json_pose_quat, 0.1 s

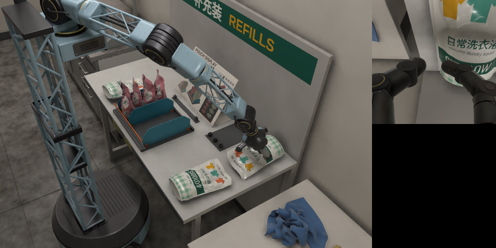R 611 -707 114, 42 -13 -90, 20 98 -5, 22, tips 0 -24 176, 30 124 157, 0 21 178, -30 124 157. Camera -361 -1431 1301, 44 61 -66, 81 -59 0
{"arm": {"position": [0.611, -0.707, 0.114], "rotation": [0.220, 0.091, 0.970, -0.049], "gripper": 0.022, "thumb": [0.000, -0.024, 0.176], "index": [0.030, 0.124, 0.157], "middle": [0.000, 0.021, 0.178], "ring": [-0.030, 0.124, 0.157]}}

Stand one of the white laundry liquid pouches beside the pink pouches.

{"arm": {"position": [0.625, -0.684, 0.120], "rotation": [0.229, 0.083, 0.970, -0.005], "index": [0.030, 0.125, 0.157], "ring": [-0.030, 0.125, 0.157]}}
